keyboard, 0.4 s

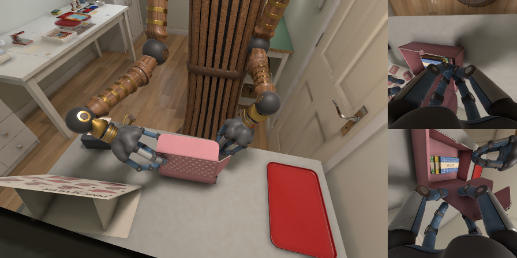R -110 596 377, 76 65 -4, 44 -56 -71, 45, tips 0 -28 179, 31 -1 180, -1 36 179, -28 0 179. L 137 658 465, -45 89 -5, 74 40 54, 0, tips 0 6 178, 11 0 180, 1 -8 180, -10 -2 179. Base. Camera 751, 3 75 66, 100 -3 0

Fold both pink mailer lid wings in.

R> d5 s3 e2 x7 thumb 0 6 0 index -7 0 -1 ring 4 1 0
